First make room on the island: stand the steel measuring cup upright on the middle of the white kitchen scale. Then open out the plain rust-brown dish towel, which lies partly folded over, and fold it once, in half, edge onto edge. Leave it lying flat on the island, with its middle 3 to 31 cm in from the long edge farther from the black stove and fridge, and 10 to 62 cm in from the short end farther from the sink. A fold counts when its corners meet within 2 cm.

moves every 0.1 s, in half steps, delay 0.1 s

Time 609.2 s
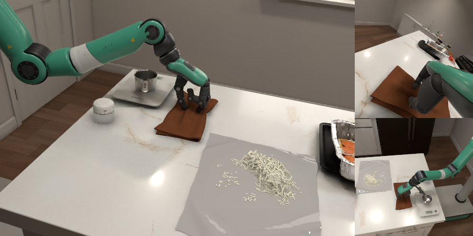C533 R523630478502600499596498471013t520536652i523584654m509554585

R512478545m500501500
R503450518t501499501m500500503
R500430508502494499500m500500504
R495424509500488500500t500491501i499505500m499500508
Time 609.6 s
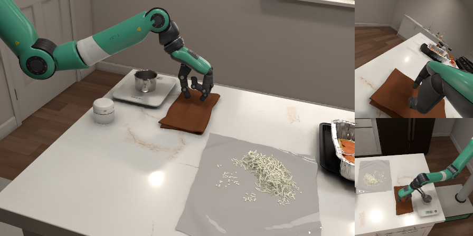C533 R525621485502600500596498473015t521535653i523585655m509554586

R492416512500480500500t500490500i499506500
R490416518501474498500m500500504
R492446512501482498500
R499482504500492500500
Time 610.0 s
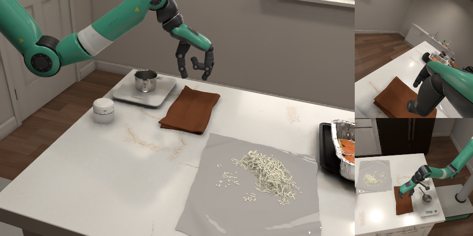C533 R523605488504600500599496487027t521525653i522591655m509554593

hold
R500500500
hold
hold
R481492467t500494500i499506500
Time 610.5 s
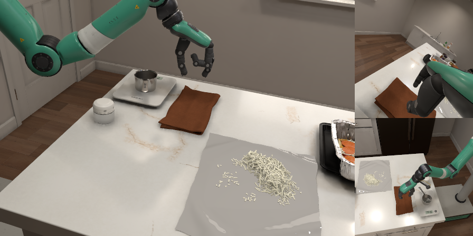C533 R523605488504600500599496488027t521525653i522591655m509554593

R463482437t500489500i499511500
R456478424t500485500i499515500
R455480426499498502500t500485500i500515500
R453478426
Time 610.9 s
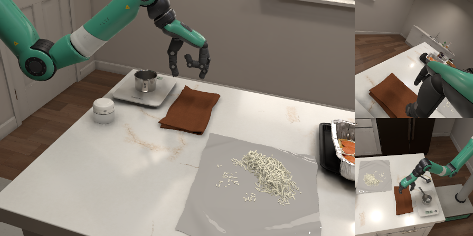C533 R515602475504600500599496488047t521512653i521605655m509554593

R453480426
R455480426499498502500
R456478424
R456478424
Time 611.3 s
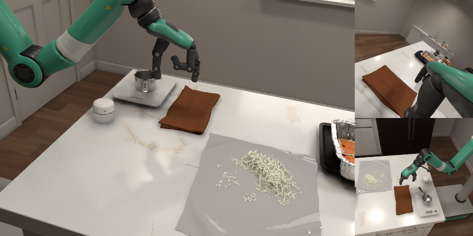C533 R504596457504600500599496490058t521505653i521612655m509554593

R455480426
R455480428499498502500
R458480431
R475488457
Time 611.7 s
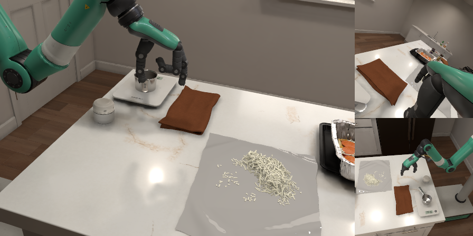C533 R495592443504600500600496491058t521504653i521612655m509554593

R492496485
hold
R502500501500500500500
R501500502
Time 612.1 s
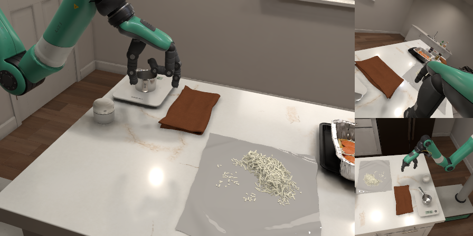C533 R493591439504600500600496491058t521504653i521612655m509554593

hold
hold
hold
hold
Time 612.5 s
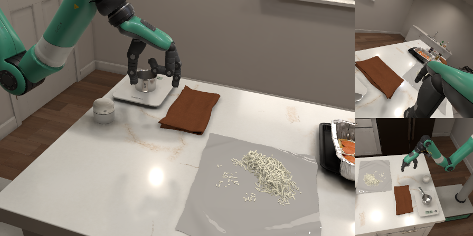C533 R493592439504600500600496491058t521504653i521612655m509554593

hold
hold
hold
hold
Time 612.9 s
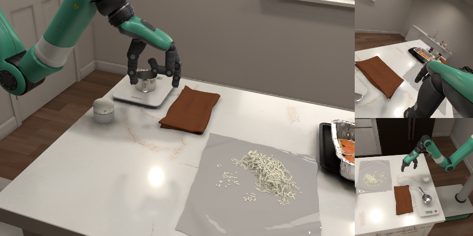C533 R493592439504600500600496491058t521504653i521612655m509554593

done
